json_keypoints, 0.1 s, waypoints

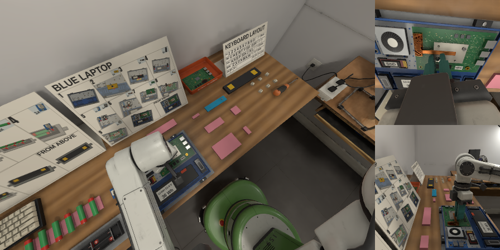R 584 197 44, 0 0 -100, 27 -96 1, 13. Base. Head -35 68. Camera 489 162 569, 31 -22 -93, -57 -82 0
{"arm": {"points": [583.4, 197.3, 163.7, 579.6, 212.6, 43.7, 588.3, 181.0, 43.8]}, "base": [0.0, 0.0, 0.000], "head": [-0.610, 1.185]}

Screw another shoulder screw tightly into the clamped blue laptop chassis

{"arm": {"points": [584.9, 196.9, 163.3, 571.3, 206.0, 43.3, 598.5, 187.9, 43.3]}, "base": [0.2, 0.0, 0.000], "head": [-0.598, 1.181]}
